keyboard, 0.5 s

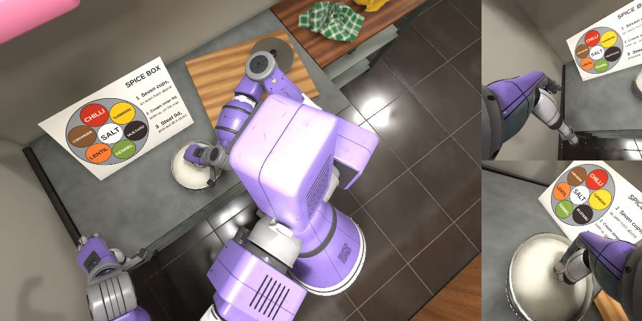R -110 994 246, 0 100 -1, -90 0 44, 6, tips 15 32 125, 15 62 126, 6 45 63, -10 43 57. L -278 735 -42, 0 100 0, 84 0 -54, 96, tips 15 12 123, 21 -106 124, 4 -106 125, -13 -107 122. Base. Camera 1060, 5 97 25, 100 -5 0

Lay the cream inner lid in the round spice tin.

R> f3 thumb -1 -10 3 index -1 11 3
